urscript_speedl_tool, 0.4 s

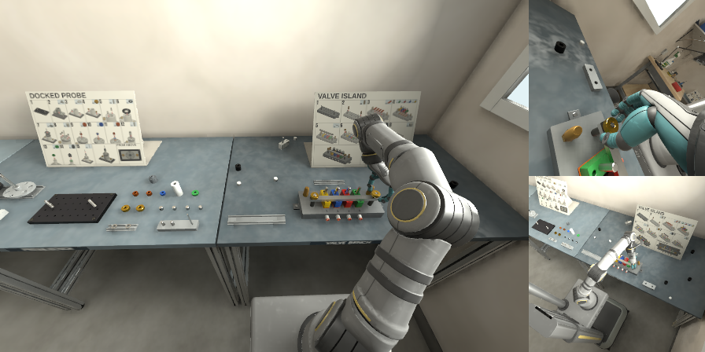R 357 465 401, 0 100 -1, 52 -1 -86, 32, tips 14 16 104, 18 61 105, 3 60 105. Base. Camera 551, 0 69 72, 100 0 0

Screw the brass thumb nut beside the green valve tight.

speedl(in_tool([0.001, -0.002, 0.001, 0.00, 0.01, -0.65]), a=5)
rq_move(149)
set_thumb([0.000, 0.006, 0.002])
set_index([0.000, 0.000, 0.000])
set_middle([0.000, 0.000, 0.000])
set_base([0.000, 0.000, 0.000])
